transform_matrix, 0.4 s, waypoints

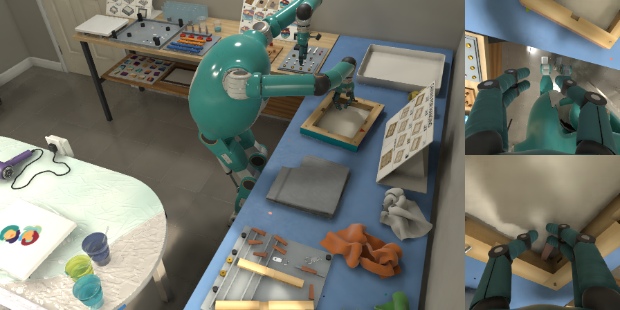R 511 99 826, 0 0 -100, -96 -29 0, 12, tips 0 -16 146, 12 13 147, -12 14 147. L 293 138 1052, 0 1 -100, -1 -100 -1, 40, tips 0 29 146, 12 -28 147, -12 -28 147. Base. Camera 445 -1629 2027, -22 71 -67, 97 24 -7
right matrix: 0.292 -0.956 0.001 0.511 -0.956 -0.292 -0.001 0.099 0.001 -0.001 -1.000 0.826; gripper: 0.012; thumb: 0.000 -0.016 0.146; index: 0.012 0.013 0.147; middle: -0.012 0.014 0.147
left matrix: 1.000 -0.007 0.005 0.293 -0.007 -1.000 0.007 0.138 0.005 -0.007 -1.000 1.052; gripper: 0.040; thumb: 0.000 0.029 0.146; index: 0.012 -0.028 0.147; middle: -0.012 -0.028 0.147
base: 0.000 0.000 0.000

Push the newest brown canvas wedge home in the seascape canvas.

right matrix: 0.292 -0.956 0.001 0.510 -0.956 -0.292 -0.001 0.106 0.001 -0.001 -1.000 0.823; thumb: 0.000 -0.016 0.145; index: 0.012 0.014 0.147
left matrix: 1.000 -0.007 0.005 0.293 -0.007 -1.000 0.007 0.137 0.004 -0.007 -1.000 1.052
